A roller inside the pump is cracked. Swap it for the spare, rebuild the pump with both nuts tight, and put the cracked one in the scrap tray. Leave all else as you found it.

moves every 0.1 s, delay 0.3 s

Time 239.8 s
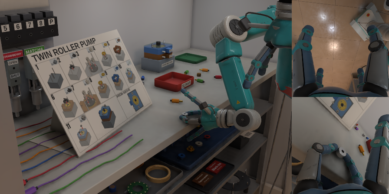C522 R532618505421521557559500581020t500483622i589500615m500516622r414500617e566551519 L567555409501600500482500598126t500573623i573500623m500427623r427500623e615529363

Rt500497501i502500498m500503501r496500497
Rt500496501i504500496m500504501r492500494
Ri504500497m500505501r493500495
Rt500498500r496500497
Rt500497500m500504501r496500497
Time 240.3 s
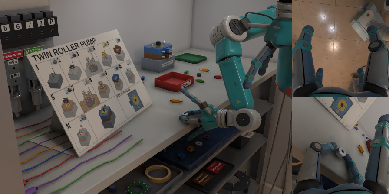C522 R532618505421521557559500581027t500479623i589500615m500520622r415500617e566551519 L567555409501600500482500598126t500573623i573500623m500427623r427500623e615529363

Rt500497500i503500497r496500497
Ri503500497m500503500r496500496
Ri503500497m500502500r497500497
Rr497500497
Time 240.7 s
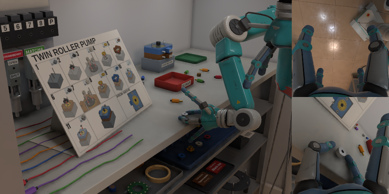C522 R532618505421521557559500581035t500476623i592500612m500525623r408500613e566551519 L567555409501600500482500598126t500573623i573500623m500427623r427500623e615529363

R501498501i503500497
R500496501499500498500
R500492501495500493500e496481505
R500490501491500488500e494470509
R500489501490500486500e491471516
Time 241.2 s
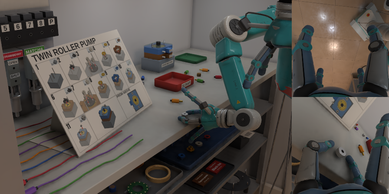C522 R532618505421521557559500581039t500474623i592500612m500526623r408500612e565550520 L567555409501600500482500598126t500573623i573500623m500427623r427500623e615529363

R500491501490500485500e490475523
R500492501489500485500
R499493501489501485500
R500494501490501485500
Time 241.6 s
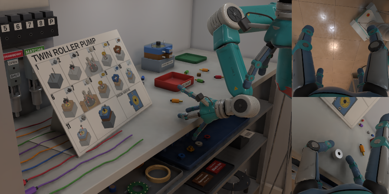C522 R532615505426542553558500581039t500474623i591500613m500527623r408500612e562538526 L567555409501600500482500598126t500573623i573500623m500427623r427500623e615529363

R499494501490500486500
R499494501489500486500e491495532
R500494501488502486500e491499535
R499493502484509489500e493500532
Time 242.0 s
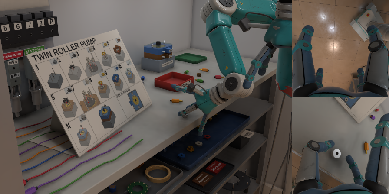C522 R532613505439565545559500581039t500474623i591500613m500527623r408500612e558531538 L567555409501600500482500598126t500573623i573500623m500427623r427500623e615529363

R499492501481516492500e495499531
R499492501480519493500e496501529
R499491502481520492500e497502528
R499492502483520491500e499501527
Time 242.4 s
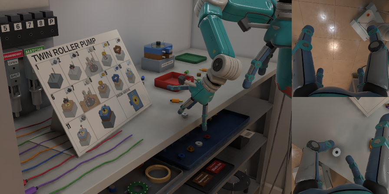C522 R532611506455583533566506575039t500474623i591500613m500527623r408500612e555531552 L567555409501600500482500598126t500573623i573500623m500427623r427500623e615529363

R499493501484520490500
R499491501485521489500
R499491502486522488500
R499493502487522487500
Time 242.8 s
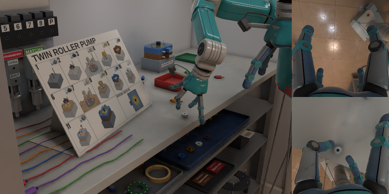C522 R532608506475595519586513549039t500474623i591500613m500527623r408500612e554532563 L567555409501600500482501598126t500573623i573500623m500427623r427500623e615529363

R499494501489519489500
R500496501494511494500
hold
hold
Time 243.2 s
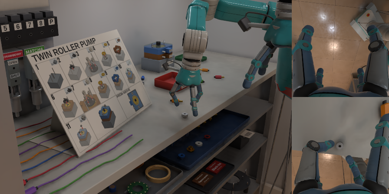C522 R531605506496600503599503517039t500474623i591500613m500527623r408500612e554535572 L567555409501600500482500598126t500573623i573500623m500427623r427500623e615529363

hold
Rt500499501i505500496r498500499
R501498500500500500500t500491503i501500499m500509503r502500501
Rt500475504i492500505m500525504r510500506
Rt500463501i483500510m500538501r516500510
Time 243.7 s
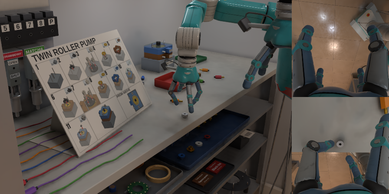C522 R531605506500600500599500511039t500474623i591500613m500527623r407500612e554536572 L567555409501600500482500598126t500573623i573500623m500427623r427500623e615529363

Rt500466497i482500510m500537497r516500509
Rt500477495r512500506
Rt500489497
R501499500
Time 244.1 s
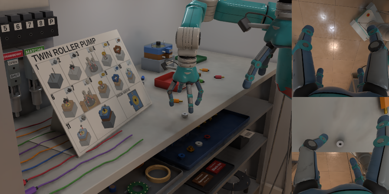C522 R531605506500600500599500511098t500444627i582500619m500555627r418500619e554536572 L567555409501600500482500598126t500573623i573500623m500427623r427500623e615529363

hold
Rt500505500i495500500m500496500r505500500
R501499500500502500500t500513500i488500500m500488500r513500500
R501499500500503500500i488500500m500488500r512500500
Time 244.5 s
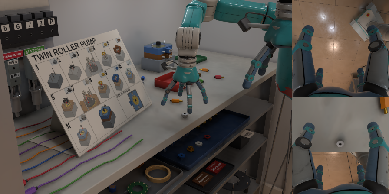C522 R531605506500600500599500511126t500427623i573500623m500572623r427500623e554536572 L567555409501600500482500598126t500573623i573500623m500427623r427500623e615529363

R501499500500503500500t500509500i489500500m500489500r512500500
R501500500500503500500t500506500i489500500m500489500r512500500
R501500500500504500500t500505500i489500500m500489500r512500500
R501499500500504500500t500505500i489500500m500489500r512500500
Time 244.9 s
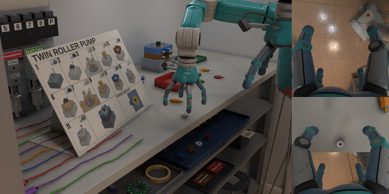C522 R531605506500600500600500508107t500440623i561500623m500560623r439500623e554536572 L567555409501600500482500598126t500573623i573500623m500427623r427500623e615529363

R501499500500504500500t500506500i489500500m500489500r512500500
R501499500500503500500t500507500i489500500m500489500r512500500
R501499500500503500500t500508500i488500500m500488500r512500500
R501499500500504500500t500509500i488500500m500488500r512500500
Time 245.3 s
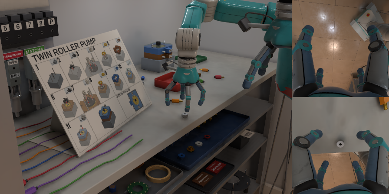C522 R531605506500600500600500502088t500446624i548500623m500548623r453500623e554536572 L567555409501600500482500598126t500573623i573500623m500427623r427500623e615529363

R501500500500504500500t500509500i488500500m500488500r512500500
R501500500500504500500t500511500i488500500m500488500r508500500
R501499500500503500500t500512500i494500500m500494500r506500500
R502499500500503501500t500513500i494500500m500495500r504500500
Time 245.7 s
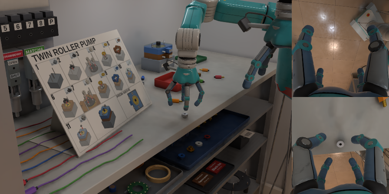C522 R531606506500600500600500497065t500456624i535500624m500535624r467500623e554536572 L567555409501600500482500598126t500573623i573500623m500427623r427500623e615529363

R502499500500504501500t500503499i495500499m500495499r504500499
R501499501500504500500t500504498i490500497m500491497r509500497e500498499
R500499501500503500500t500502499i498500499m500498499r502500499e500498499
R501499500500503500500t500507499i495500498m500495498r505500499e500497498
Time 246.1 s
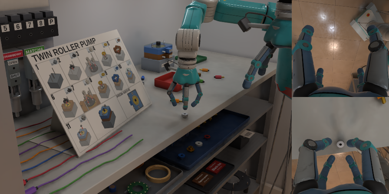C522 R532606505500600500600500491041t500471624i526500624m500526624r475500623e554536572 L567555409501600500482500598126t500573623i573500623m500427623r427500623e615529363

R502500500500504500500r503500499e500500500
R501499500500504500500t500501501i504500501m500503501r496500501e500502501
R501500500500504500500t500500501m500505502r495500502e500501500
R501499500500504500500
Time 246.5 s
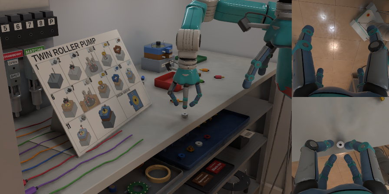C522 R532606506500600500599500486031t500475622i520500622m500520622r480500622e554535572 L567555409501600500482500598126t500573623i573500623m500427623r427500623e615529363

R501499500500503500500
R501499500500503500500
R501499500500504500500
R501499500500504500500
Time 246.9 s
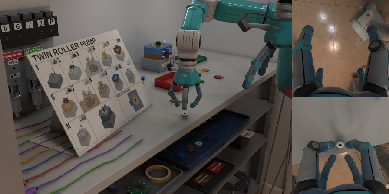C522 R532607505500600500598500480034t500476623i524500623m500523623r476500623e554535571 L567555409501600500482500598126t500573623i573500623m500427623r427500623e615529363

R501500500500503500500
R501500500500503500500
R501499500500504501500
R502499500500504501500
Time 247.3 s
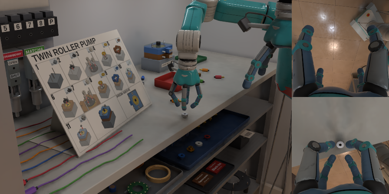C522 R532607505500600500597500475034t500476623i524500623m500524623r476500623e554536571 L567555409501600500482500598126t500573623i573500623m500427623r427500623e615529363

R502499500500503500500
R501499500500503500500
hold
hold
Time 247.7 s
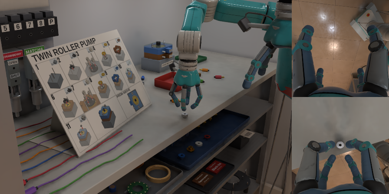C522 R532607505500600500595500470034t500476623i524500623m500524623r476500623e554536571 L567555409501600500482500598126t500573623i573500623m500427623r427500623e615529363

R501504499
R501510499
R501514499
R501515500
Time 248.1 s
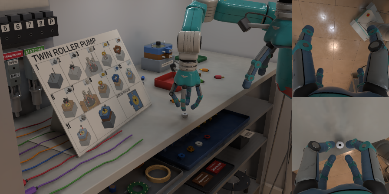C522 R532608505500600500595500468034t500476623i524500623m500524623r476500623e554536571 L567555409501600500482500598126t500573623i573500623m500427623r427500623e615529363

R501513500
R501510500
hold
hold
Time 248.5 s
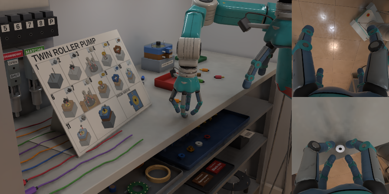C522 R532614505500600500595500468034t500476623i524500623m500524623r476500623e553540570 L567555409501600500482500598126t500573623i573500623m500427623r427500623e615529363

R501500501t500504500i497500500m500496500r504500500
Rt500511500i489500500m500489500r511500500
Rt500507500i493500500m500493500r507500500
R500500501t500505498i492500497m500491497r509500497
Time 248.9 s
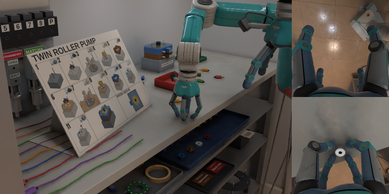C522 R532616505500600500595500468033t500477623i524500623m500523623r477500623e553541570 L567555409501600500482500598126t500573623i573500623m500427623r427500623e615529363

Rt500511494i483500491m500483491r517500491
Rt500517491i476500486m500475485r524500485
Rt500516491
hold
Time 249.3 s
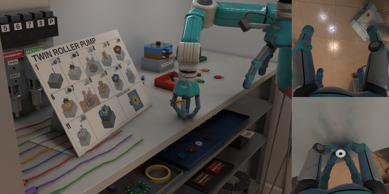C522 R532617505500600500595500468016t500485622i515500621m500514622r486500622e553541570 L567555409501600500482500598126t500573623i573500623m500427623r427500623e615529363

hold
R501491500
R501483503
R500476513500501500500e503485513
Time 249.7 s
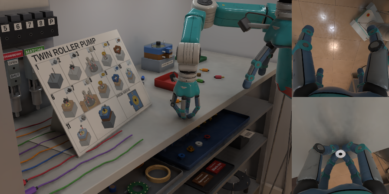C522 R532617505500600500595500468014t500486622i514500621m500514622r487500621e553541570 L567555409501600500482500598126t500573623i573500623m500427623r427500623e615529363

R499473526500502500500e506482525
R498474537500503500500e509483534
R498477545500503500500e513485541
R497478548500503500500e516486542
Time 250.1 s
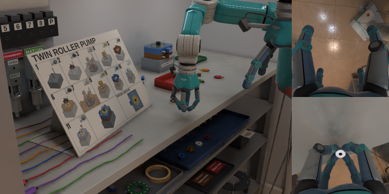C522 R532608511500600500594501466014t500486622i514500621m500513622r487500621e554535576 L567555409501600500482500598126t500573623i573500623m500427623r427500623e615529363

R498480549500504499500e518488540
R498482550500504499500e520491539
R497484550500503500500e522492537
R497485550500503500500e524493535
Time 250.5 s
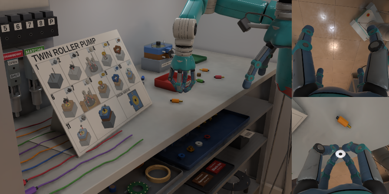C522 R531599531500600500592500462014t500486622i514500621m500513622r487500621e561529594 L567555409501600500482500598126t500573623i573500623m500427623r427500623e615529363

R498485551500504500500e525494532
R498485551500504500500
R497486551501503500500
R497487551501503500500
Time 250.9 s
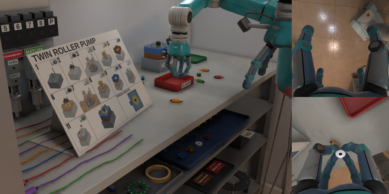C522 R529593553500600500590500457014t500486622i514500621m500513622r487500621e572526610 L567555409501600500482500598126t500573623i573500623m500427623r427500623e615529363

R497488550500503500500
R498488551500504500500
R498488551500504500500
R498489551501503500500e520497513
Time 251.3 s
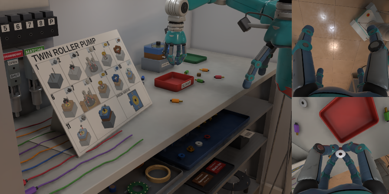C522 R528588575500600500588500453014t500486622i514500621m500513622r487500621e583525620 L567555409501600500482500598126t500573623i573500623m500427623r427500623e615529363

R497489552501503500500e518495510
R497489552500504500500
R498490551500504500500
R498491551501503500500
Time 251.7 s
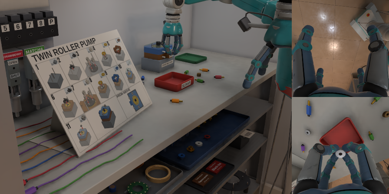C522 R526583597500600500585500448014t500486622i514500621m500513622r487500621e592524627 L567555409501600500482500598126t500573623i573500623m500427623r427500623e615529363

R497491552501503500500
R497491552500504500500
R497492551500504500500
R498493551501503500500
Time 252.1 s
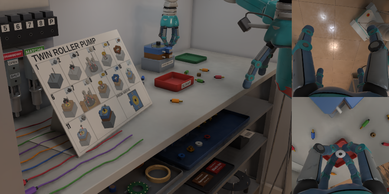C522 R525580620500600500583500443014t500486622i514500621m500513622r487500621e596525629 L567555409501600500482500598126t500573623i573500623m500427623r427500623e615529363

R498494550501503500500
R498496549500504500500
R498498546500503501500
R499501535501502501500
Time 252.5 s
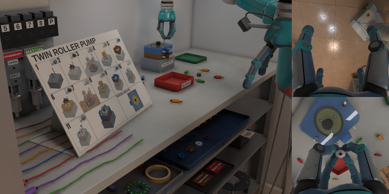C522 R524577642501600500579499439014t500486622i514500621m500513622r487500621e594526629 L567555409501600500482500598126t500573623i573500623m500427623r427500623e615529363

R499503523501502500500
R500502511
R500500503
Ri479499487r521499487
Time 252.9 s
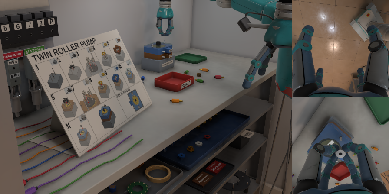C522 R523578658500600500577500436014t500486622i514500621m500513622r487500621e587530625 L567555409501600500482500598126t500573623i573500623m500427623r427500623e615529363

hold
R501499500
R501503500
R501506500e502498500
R501508501
